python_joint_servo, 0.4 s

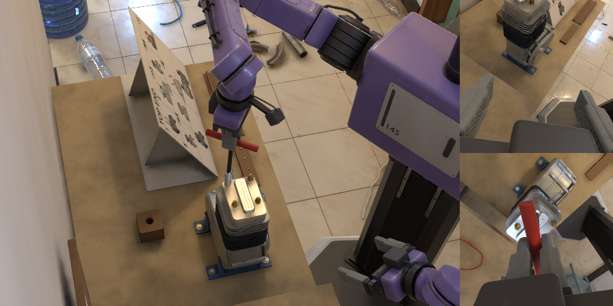R joints 135 69 68 120 70 125 -104, 402 -274 447, 0 0 -100, -94 -35 0, 13. L joints 107 65 70 124 -27 -53 -47, 395 64 365, -10 -80 -59, -99 13 0, 94. Torso joints 824. Base. Camera 1100 268 1592, -47 -37 -80, -66 75 5
right.servo_j([2.360, 1.202, 1.187, 2.088, 1.219, 2.179, -1.824])
right.gripper.move(0.013)
left.servo_j([1.859, 1.128, 1.226, 2.169, -0.475, -0.927, -0.826])
left.gripper.move(0.094)
torso.move(0.824)
base.move(0.000, 0.000, 0.000)

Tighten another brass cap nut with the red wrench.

right.servo_j([2.293, 1.212, 1.255, 2.086, 1.184, 2.215, -0.900])
right.gripper.move(0.011)
left.servo_j([1.856, 1.128, 1.225, 2.168, -0.477, -0.924, -0.829])
torso.move(0.825)
